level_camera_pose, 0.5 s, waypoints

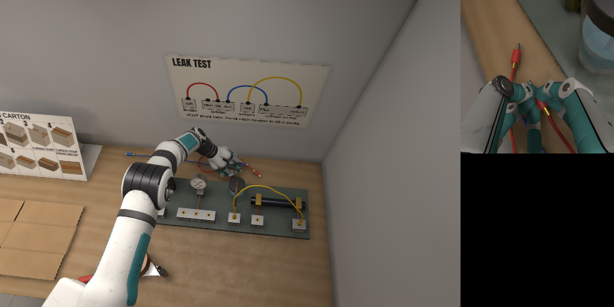R 22 1013 548, 62 78 -10, -78 63 6, 15, tips 0 -13 143, 10 -3 142, 14 10 145, -13 9 144, -10 -4 142. Base. Camera 1069, 0 85 53, 100 0 0
R505753387562578490422563506015t500500500i500500500m500500500r500500500l500500500 B500500500

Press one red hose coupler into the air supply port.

R506744388562578490422563506000t500502499i498500499m491496496r509497496l502502499
